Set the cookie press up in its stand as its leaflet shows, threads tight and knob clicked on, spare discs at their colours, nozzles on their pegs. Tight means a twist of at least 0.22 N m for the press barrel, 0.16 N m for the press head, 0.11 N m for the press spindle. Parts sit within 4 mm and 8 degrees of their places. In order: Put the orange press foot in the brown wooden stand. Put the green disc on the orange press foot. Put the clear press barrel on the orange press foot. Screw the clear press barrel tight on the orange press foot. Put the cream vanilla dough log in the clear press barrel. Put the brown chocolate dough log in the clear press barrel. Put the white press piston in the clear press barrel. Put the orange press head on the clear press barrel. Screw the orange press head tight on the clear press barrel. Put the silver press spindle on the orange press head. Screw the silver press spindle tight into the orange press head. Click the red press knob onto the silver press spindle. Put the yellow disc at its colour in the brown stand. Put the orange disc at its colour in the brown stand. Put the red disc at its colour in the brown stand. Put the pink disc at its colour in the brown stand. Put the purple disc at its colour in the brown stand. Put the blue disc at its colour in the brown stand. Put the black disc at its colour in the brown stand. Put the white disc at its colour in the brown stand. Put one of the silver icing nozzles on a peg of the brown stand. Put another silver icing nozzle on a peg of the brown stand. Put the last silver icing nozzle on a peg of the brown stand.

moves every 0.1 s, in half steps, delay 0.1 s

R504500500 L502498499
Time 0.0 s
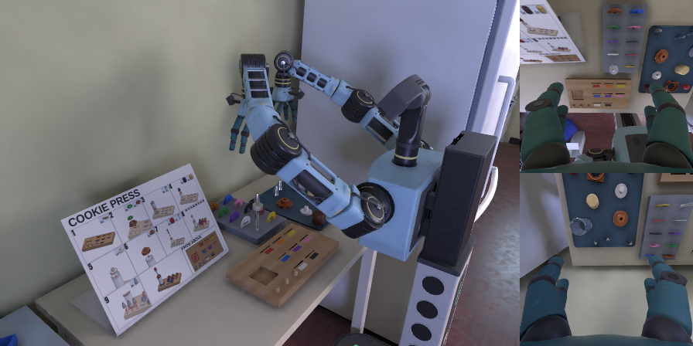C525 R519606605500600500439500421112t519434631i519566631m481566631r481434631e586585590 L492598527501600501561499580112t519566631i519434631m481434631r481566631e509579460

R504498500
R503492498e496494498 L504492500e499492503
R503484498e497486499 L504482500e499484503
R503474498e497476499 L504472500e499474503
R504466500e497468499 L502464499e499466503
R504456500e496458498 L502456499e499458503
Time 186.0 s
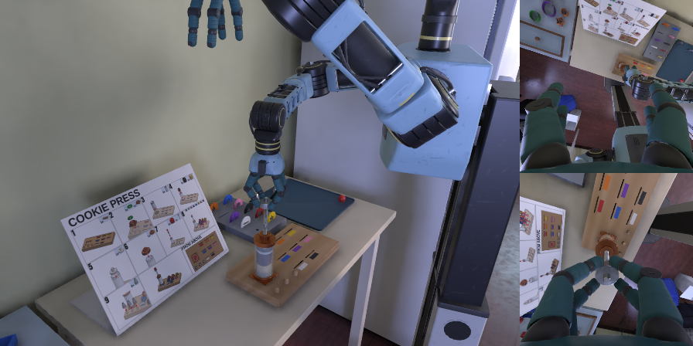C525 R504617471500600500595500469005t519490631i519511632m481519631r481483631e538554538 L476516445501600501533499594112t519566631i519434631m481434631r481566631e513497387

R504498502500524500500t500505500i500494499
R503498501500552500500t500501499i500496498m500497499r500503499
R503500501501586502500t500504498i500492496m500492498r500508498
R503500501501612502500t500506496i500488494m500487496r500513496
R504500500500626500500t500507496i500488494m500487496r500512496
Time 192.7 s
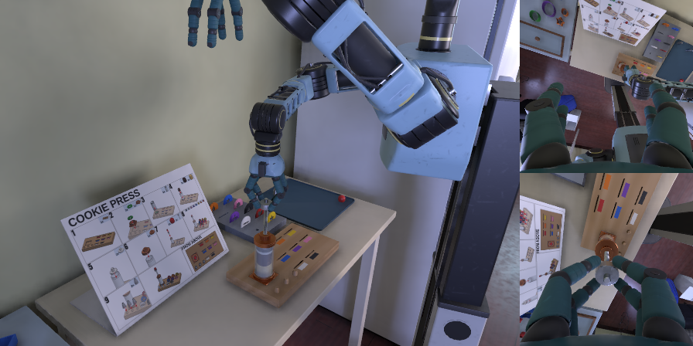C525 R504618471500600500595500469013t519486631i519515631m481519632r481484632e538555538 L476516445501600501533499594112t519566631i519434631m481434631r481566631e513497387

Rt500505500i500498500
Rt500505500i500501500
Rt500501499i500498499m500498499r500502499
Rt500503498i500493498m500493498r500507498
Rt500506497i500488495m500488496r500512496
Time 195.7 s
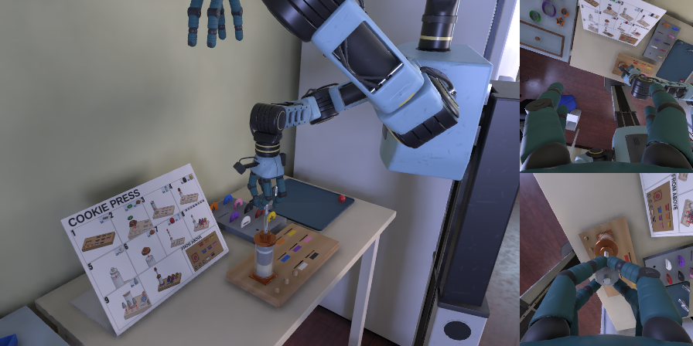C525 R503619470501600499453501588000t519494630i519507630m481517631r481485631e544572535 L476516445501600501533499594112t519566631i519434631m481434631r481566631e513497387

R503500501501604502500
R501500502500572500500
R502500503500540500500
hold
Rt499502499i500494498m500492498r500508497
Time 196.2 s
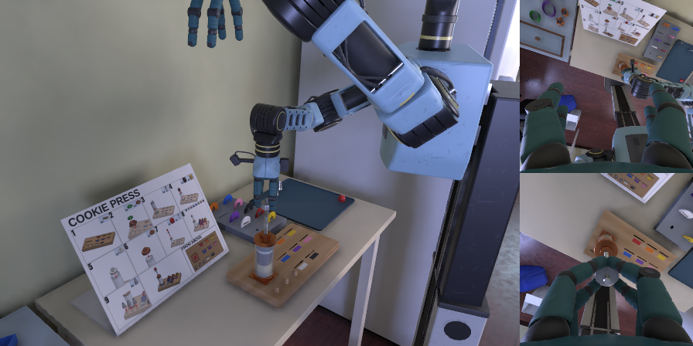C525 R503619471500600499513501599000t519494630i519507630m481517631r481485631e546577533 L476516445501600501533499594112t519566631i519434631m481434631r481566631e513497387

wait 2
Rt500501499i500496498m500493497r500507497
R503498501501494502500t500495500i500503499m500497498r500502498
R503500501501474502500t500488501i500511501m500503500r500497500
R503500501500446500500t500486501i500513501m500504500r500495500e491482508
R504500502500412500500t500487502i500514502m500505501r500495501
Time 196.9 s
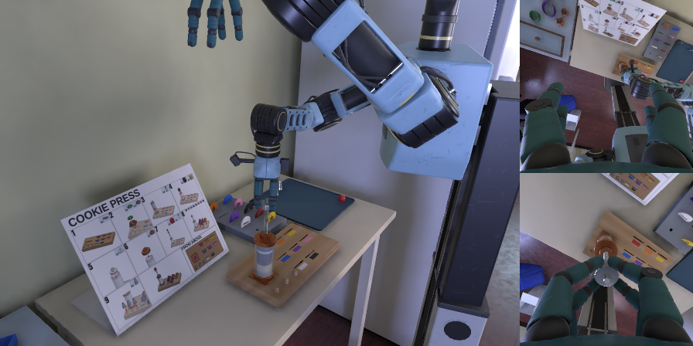C525 R503619470500600500504500600009t519487630i519512630m481518631r481483631e546577533 L476516445501600501533499594112t519566631i519434631m481434631r481566631e513497387

R504500502500384500500t500494501i500508501r500496501
R504498502500370500500t500498500i500503500m500502500r500498500
R503498501500364500500t500501500
R504498500500362500500e486468511
R504498500499362498500r500501500
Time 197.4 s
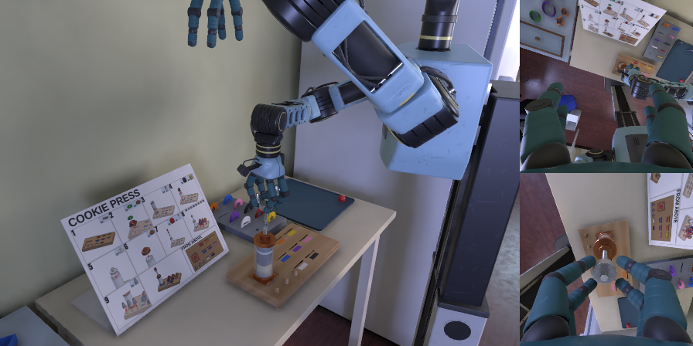C525 R503619470500600500424500565027t519479631i519521631m481522631r481478631e543571535 L476516445501600501533499594112t519566631i519434631m481434631r481566631e513497387

R503498501499362498500
R503496501499362498500
R501498502500364500500m500499500
R503498501500364500500e492474505
R504500502500362500500
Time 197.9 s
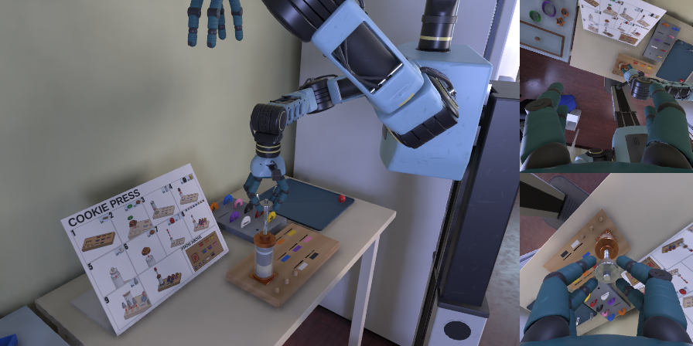C525 R504619469500600500406500467026t519479631i519521631m481521631r481479631e541565537 L476516445501600501533499594112t519566631i519434631m481434631r481566631e513497387

R504500502500362500500
R502500503500362500500
R503498501500362500500e493474504
R503498501500362500500
R503498501500362500500
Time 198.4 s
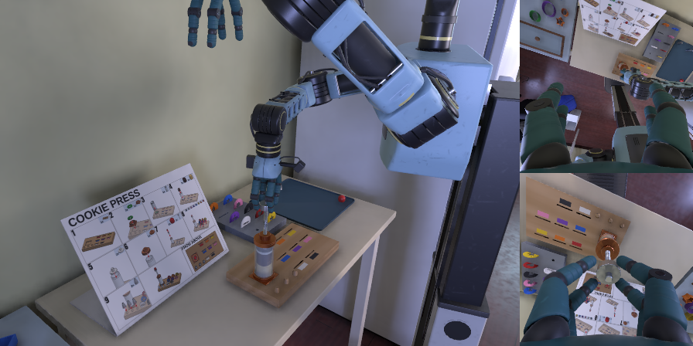C525 R504619470500600500482500402026t519479631i519521631m481521631r481479631e539560538 L476516445501600501533499594112t519566631i519434631m481434631r481566631e513497387

R503500501500362500500
R504500502500362500500
R504500502500362500500
R504498502500364500500e494480499
R503498501500364500500
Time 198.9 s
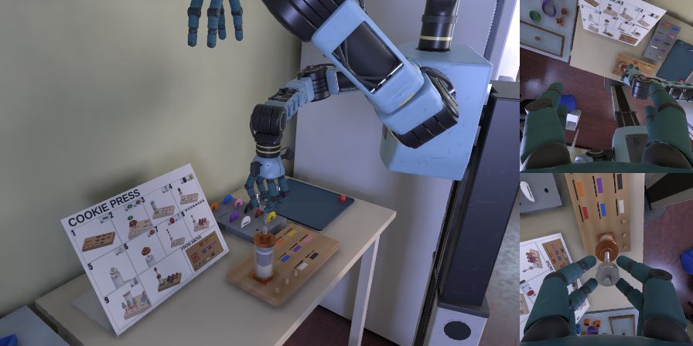C525 R504619471500600500577500436026t519479631i519521631m481521631r481479631e538556539 L476516445501600501533499594112t519566631i519434631m481434631r481566631e513497387

R502498499500366500500
R502498499500382500500
R501498502501408502500
R501498502501444502500
R503500501500474500500
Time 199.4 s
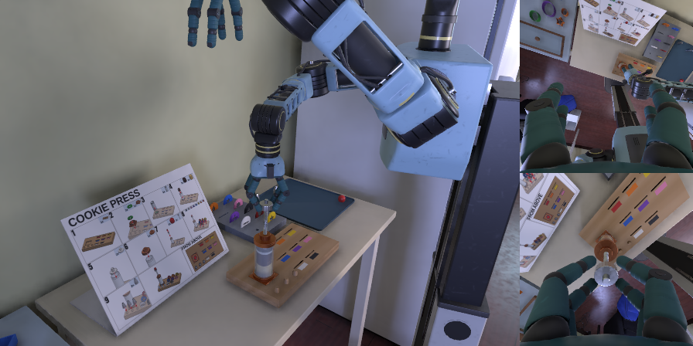C525 R504619471500600500598500519026t519479631i519521631m481521631r481479631e537553538 L476516445501600501533499594112t519566631i519434631m481434631r481566631e513497387

hold
hold
hold
Rt500506500i500495500m500496500r500505500
hold
R504498502t500506499m500496500r500505500
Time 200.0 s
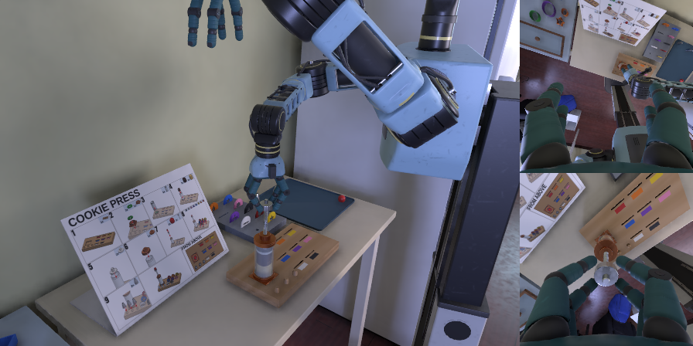C525 R503619471500600500597500525022t519482632i519520631m481519631r481481631e537553538 L476516445501600501533499594112t519566631i519434631m481434631r481566631e513497387

Rt500506499i500495500m500496500
Rt500506500i500495500m500496500r500500499
Ri500495500m500501500
Ri500495500m500501500
Rt500499500i500495500
R503500501500504500500i500495500
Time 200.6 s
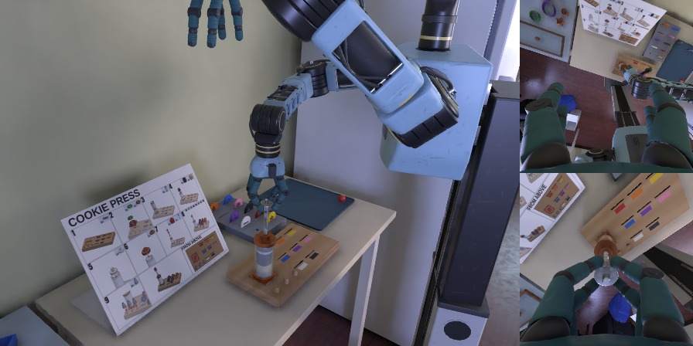C525 R504619471500600500597500525007t519489632i519512631m481517631r481482631e537553538 L476516445501600501533499594112t519566631i519434631m481434631r481566631e513497387

R503498501500524500500t500505498i500497498m500495498r500504499
R503498501500552500500t500509497i500493496m500490497r500509497
R503498501501586502500t500508497m500491497e501502502
R501498502501612502500
R501498502501626502500t499504498i500494497m500491497r500508497
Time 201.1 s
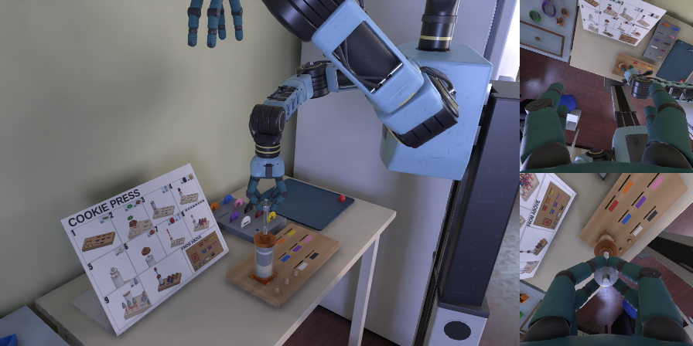C525 R504619471500600500600500498000t519493630i519508630m481516631r481483630e538554538 L476516445501600501533499594112t519566631i519434631m481434631r481566631e513497387

R501498502500632500500t499505498i500493497m500490496r500510497
R504498502500632500500i500492497m500489496
R504498502498634501500e505512504
R504498502500634500500
R504498502500634500500
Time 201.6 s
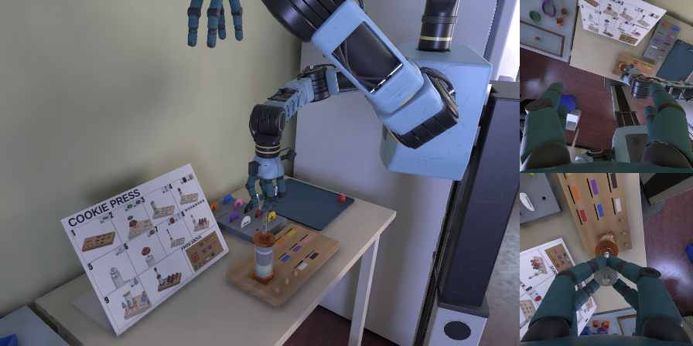C525 R504619471500600501554500416000t519494630i519508630m481516630r481484630e538557538 L476516445501600501533499594112t519566631i519434631m481434631r481566631e513497387

R503500501500634500500
R501500502500634500500
R503500501500634500500
R504500502500634500500e504514500
R504500502500632500500
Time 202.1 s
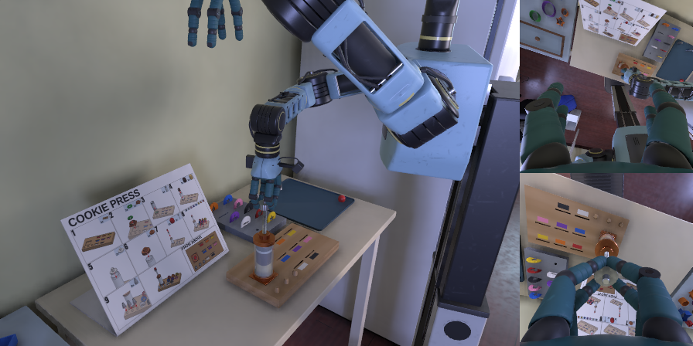C525 R504619470501600500456501410000t519494630i519507630m481516630r481484631e540561538 L476516445501600501533499594112t519566631i519434631m481434631r481566631e513497387

R504500502501632502500
R504500502501634502500
R504500502501634502500
R504500502500634500500
R504500502500634500500
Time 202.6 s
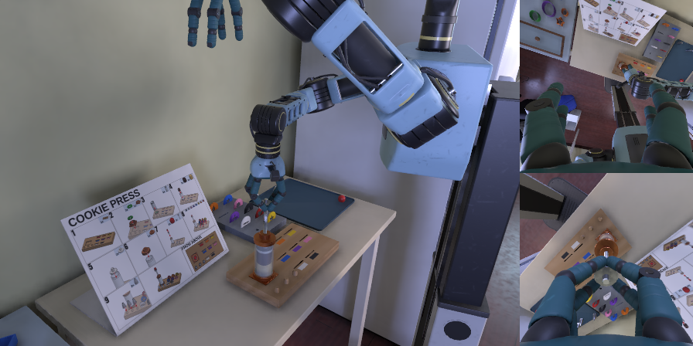C525 R504620470501600500400501490000t519494630i519507630m481516630r481484631e541565537 L476516445501600501533499594112t519566631i519434631m481434631r481566631e513497387

R504500502500634500500e510524494
R503500501501630502500t500503499i500497499m500493498r500505498
R503500501501614502500t500504498i500497498m500492497r500506497
R503500501501590502500i500497498m500490497r500506498
R502500503500556500500t500506497i500496497m500487495r500507497
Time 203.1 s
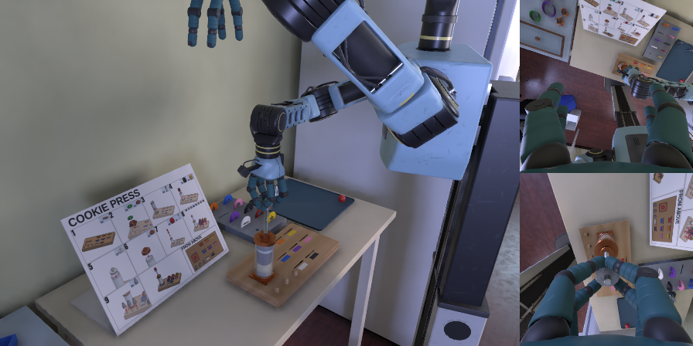C525 R503620470500600500436501577000t519493630i519504629m481518631r481486630e543571535 L476516445501600501533499594112t519566631i519434631m481434631r481566631e513497387

R502498503500528500500i500497498
hold
hold
hold
hold
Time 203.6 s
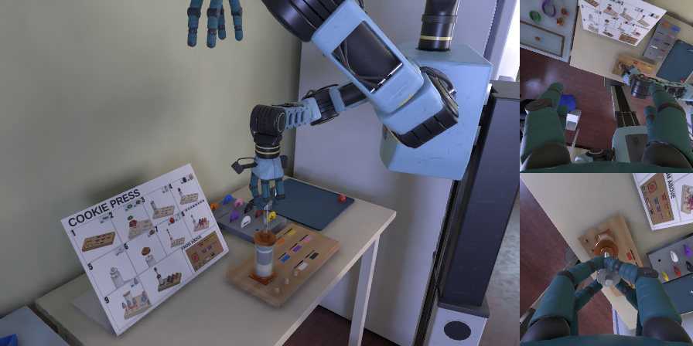C525 R503620470500600500457500590000t519492630i519504628m481519631r481488629e544573535 L476516445501600501533499594112t519566631i519434631m481434631r481566631e513497387

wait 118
Rm500486495
Rt500501499i500502500m500490496r500502499
Rt500491501i500512503m500498499r500494501
Rt500484501i500520503m500505500r500488502
Rt500485501i500522504m500505500r500488502
Ri500522502m500505499r500490501
Ri500510501m500503500
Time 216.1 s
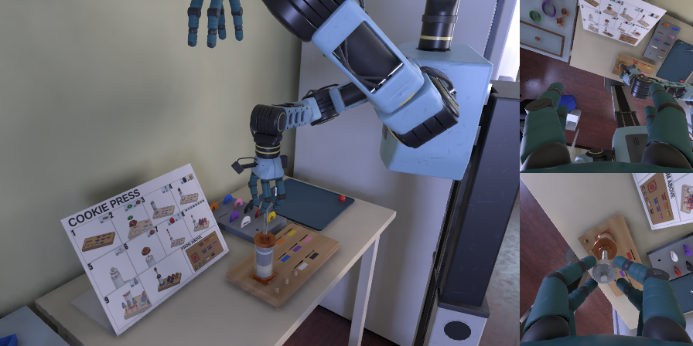C525 R503620470500600500457500590027t519478631i519520631m481523631r481478631e544573535 L476516445501600501533499594112t519566631i519434631m481434631r481566631e513497387

R503500501i500503500m500501500r500498500
Ri500499500
Ri500498500r500501500
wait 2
R503498501498474501500t500502500i500498500m500497500r500502500
R503498498498446501500t500505499i500492498m500492498r500507498
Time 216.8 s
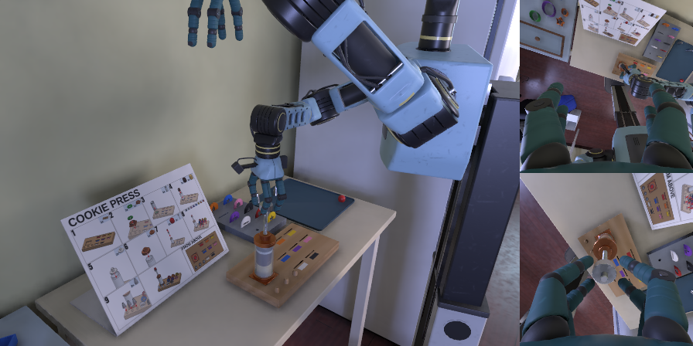C525 R503620470500600500457500590034t519475631i519525631m481525631r481475631e544573535 L476516445501600501533499594112t519566631i519434631m481434631r481566631e513497387

R504498495500410500500t500502499i500497499m500497499r500503499e488474507
R504498495500390500500t499500500i500499500m500501500r500501500
R503498498500392500500t500498501i500502501m500503501r500498501
R503498501500410500500m500502501
R503498501500444500500
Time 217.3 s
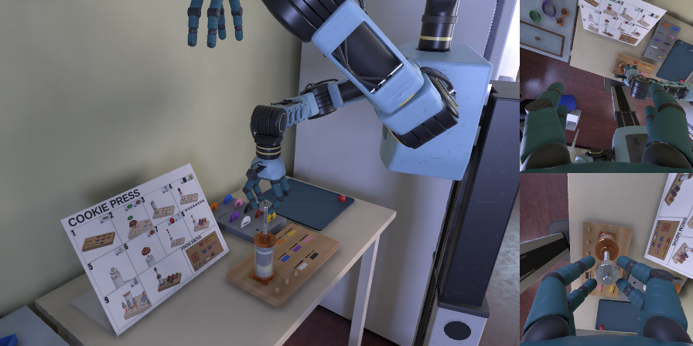C525 R503620469500600500409500542029t519477631i519522631m481523631r481478631e542569536 L476516445501600501533499594112t519566631i519434631m481434631r481566631e513497387

hold
hold
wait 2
Rt500506500i500495500m500495500r500505500
hold
Rt500506500i500495500m500495500
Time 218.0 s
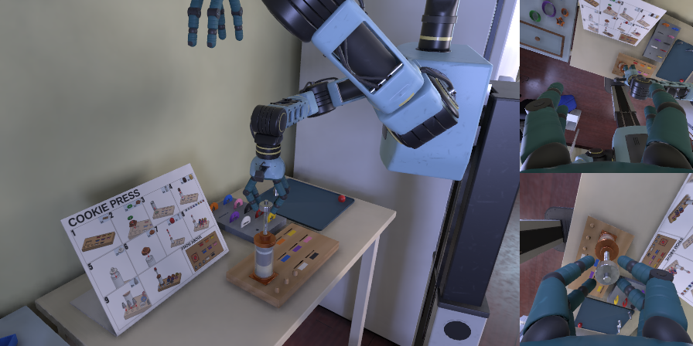C525 R503620469501600500403501526029t519478631i519522631m481523631r481478631e541567536 L476516445501600501533499594112t519566631i519434631m481434631r481566631e513497387

Rt500506500i500495500m500495500r500505500
Rt500506500i500495500m500495500r500504500
Rt500506500i500495500m500495500r500504500
Rt500506500i500495500m500499500r500505500
Rt500501499i500495500
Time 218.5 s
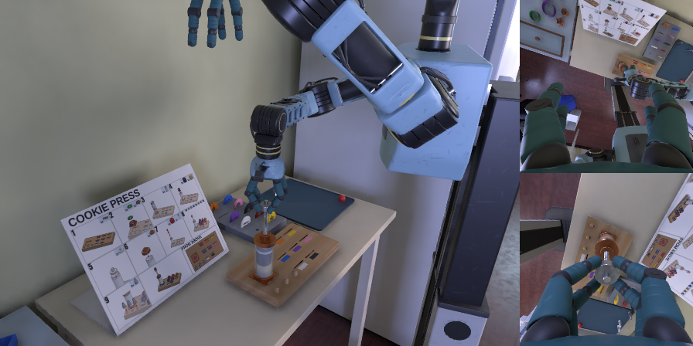C525 R503620469501600500403501526012t519487632i519515631m481516632r481484631e541567536 L476516445501600501533499594112t519566631i519434631m481434631r481566631e513497387

R504498502498512501500t500503499i500497499m500495498r500503499
R504498502498536501500t500506497i500491496m500488496r500508497
R503500501500568500500t500510496i500486493m500483493r500513494
R503500501500598500500i500486493m500483493r500513494
R502498499500608500500m500485494e506516491
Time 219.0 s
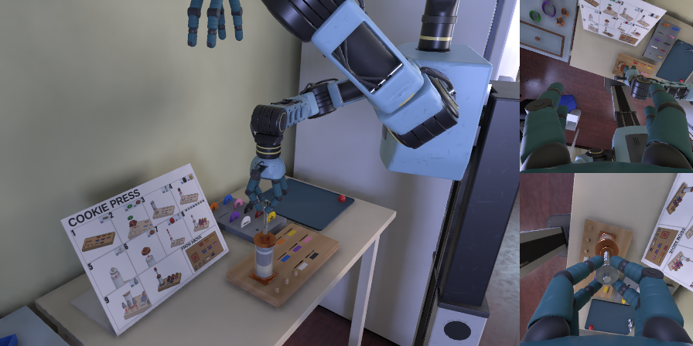C525 R503620469500600500410501543005t519490631i519511630m481514631r481488630e542569536 L476516445501600501533499594112t519566631i519434631m481434631r481566631e513497387

R503498501500598500500t499509496i500490495m500485494r500511495
R503496501501572502500t499507497
R504496502501542502500r500512495
R504496502i500494497
hold
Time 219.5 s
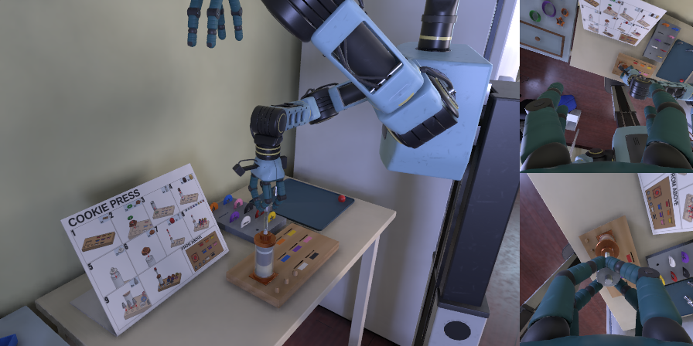C525 R503620469500600500452500588000t519493629i519505628m481518632r481488630e543572534 L476516445501600501533499594112t519566631i519434631m481434631r481566631e513497387

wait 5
R503494501
hold
hold
Rt500504498i500497497m500482493r500509496
Rt500495500i500506500m500492496r500500499
Rt500485501i500516502m500503498r500490501
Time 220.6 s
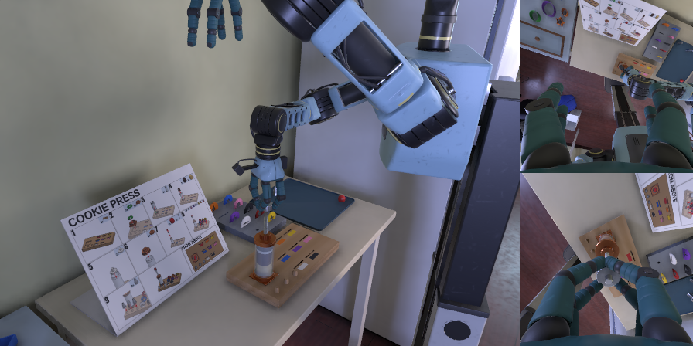C525 R503620469500600500454500589000t519493630i519505628m481518632r481488630e543572534 L476516445501600501533499594112t519566631i519434631m481434631r481566631e513497387

Rt500483501i500520503m500506499r500487501
Rt500486501i500521503m500507499r500487501
Ri500517502m500505500r500492501
Ri500506500m500502500r500497500
Ri500500501
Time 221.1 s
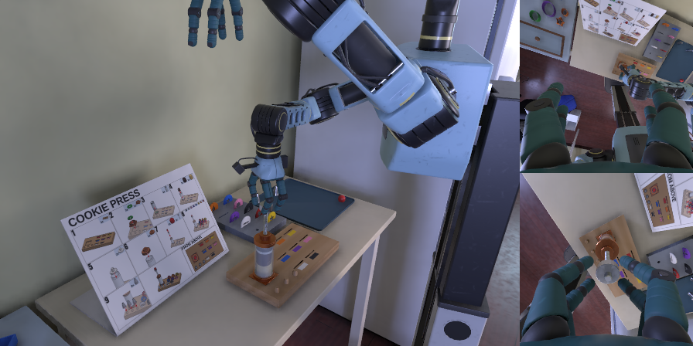C525 R503619469500600500454500589036t519475631i519527631m481525631r481475631e543572534 L476516445501600501533499594112t519566631i519434631m481434631r481566631e513497387

R504488502i500497500
R504468502
R501440506
R497418514e480452513
R486410535500494500500e478426533
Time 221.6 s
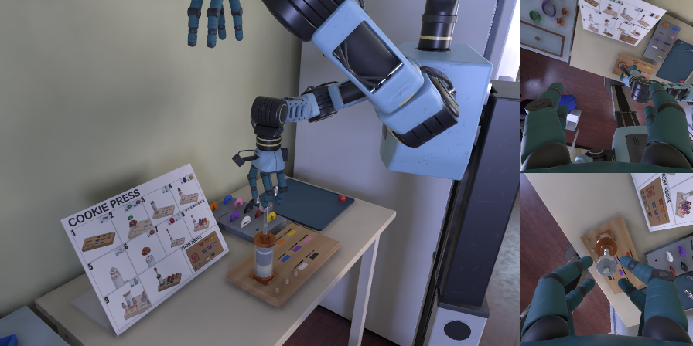C525 R503613469500600500455500589035t519475631i519526631m481525631r481475631e543570534 L476516445501600501533499594112t519566631i519434631m481434631r481566631e513497387

R473416566500484500500e486416553
R465434595499472498500e504432566
R466456616499462498500
R473478626500454500500
R485496630500446500500
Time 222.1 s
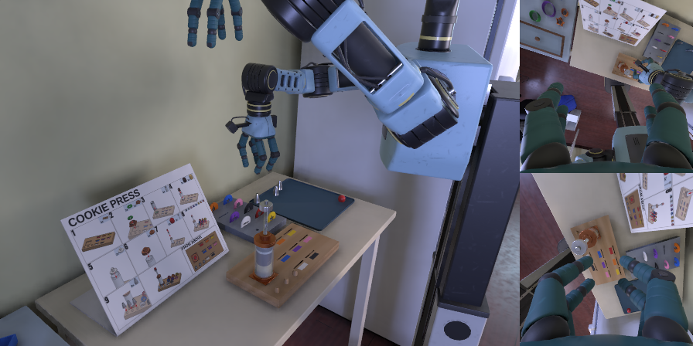C525 R496598487500600499439501580035t519475631i519526631m481525631r481475631e542556546 L476516445501600501533499594112t519566631i519434631m481434631r481566631e513497387

R495506631502442499500
R503516633502438499500
R509524631502436499500
R514530631500432500500
R519534628501430502500
